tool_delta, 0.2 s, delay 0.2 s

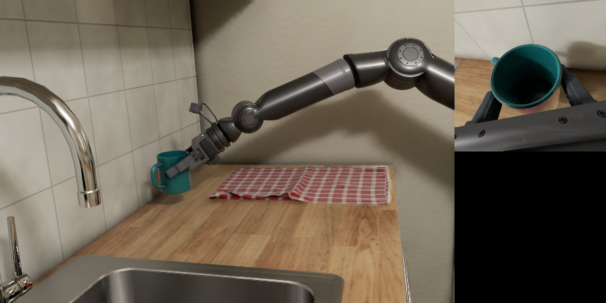R -156 268 1107, -87 50 -7, -8 0 100, 78. Camera 369, -2 21 98, 100 7 0

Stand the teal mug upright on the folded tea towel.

R461552428491500505482
